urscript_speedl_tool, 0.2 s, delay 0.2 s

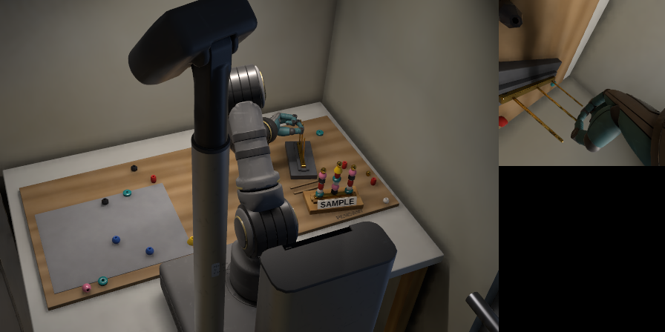R 188 1026 1304, 97 17 16, -18 7 98, 0, tips 15 32 91, 16 44 92, 5 37 53. Base. Camera 1160, 3 67 74, 100 -5 0

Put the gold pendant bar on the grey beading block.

speedl(in_tool([0.000, 0.000, 0.000, 0.00, 0.00, 0.00]), a=5)
rq_move(245)
set_thumb([-0.001, -0.019, 0.000])
set_index([-0.006, 0.029, 0.000])
set_middle([0.000, 0.000, 0.010])
set_base([0.000, 0.000, 0.00])
